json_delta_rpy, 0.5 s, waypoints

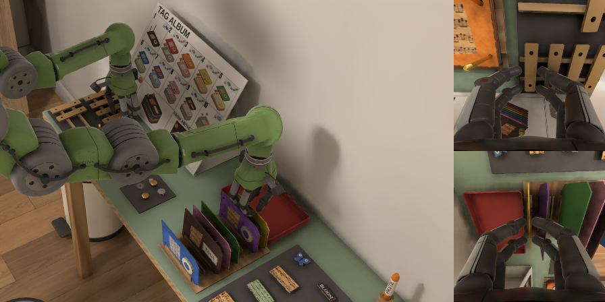R 641 -232 100, -1 0 -100, -100 -7 1, 8, tips 19 -12 146, 18 12 147, -18 12 146, -18 -12 146. L 554 287 22, 0 0 -100, -7 100 0, 25, tips 18 20 146, 18 -21 146, -18 -21 146, -18 20 146. Base. Camera -11 -1001 1239, 43 58 -70, 84 -53 8

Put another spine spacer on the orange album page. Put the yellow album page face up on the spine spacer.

{"right": {"position": {"x": 0.2, "y": 0.2, "z": -5.0}, "rotation": {"roll": 0.0, "pitch": -0.1, "yaw": 0.0}, "thumb": {"thumb_x": 0.0, "thumb_y": 0.8, "thumb_z": 0.0}, "index": {"index_x": 0.0, "index_y": -0.8, "index_z": 0.0}, "middle": {"middle_x": 0.0, "middle_y": -0.5, "middle_z": 0.0}, "ring": {"ring_x": 0.0, "ring_y": 0.5, "ring_z": 0.0}}, "left": {"position": {"x": 0.3, "y": -2.1, "z": -7.4}, "rotation": {"roll": 0.0, "pitch": -0.1, "yaw": 0.0}, "thumb": {"thumb_x": 0.0, "thumb_y": 0.1, "thumb_z": 0.0}, "index": {"index_x": 0.0, "index_y": 0.4, "index_z": -0.2}, "middle": {"middle_x": 0.0, "middle_y": -0.1, "middle_z": -0.1}, "ring": {"ring_x": 0.0, "ring_y": 0.3, "ring_z": -0.1}}, "base": {"forward": 0.2, "left": -0.2, "turn_left": 0.0}}
